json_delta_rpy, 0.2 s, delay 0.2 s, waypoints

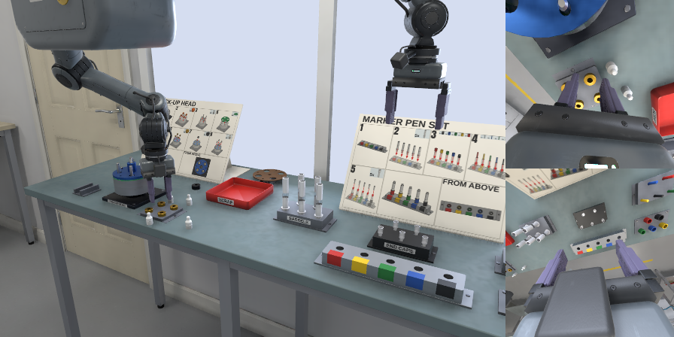R 434 -483 316, 0 0 -100, 0 -100 0, 94. L 242 183 39, 0 0 -100, 89 -46 0, 40. Base. Camera -445 -729 496, 74 59 -32, 62 -79 -2

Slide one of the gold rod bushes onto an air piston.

{"right": {"position": {"x": 0.0, "y": -0.2, "z": 0.5}}, "left": {"position": {"x": 0.9, "y": -0.2, "z": -12.0}, "rotation": {"roll": 0.0, "pitch": 0.0, "yaw": 0.1}}, "base": {"forward": 0.5, "left": 0.0, "turn_left": 0.0}}
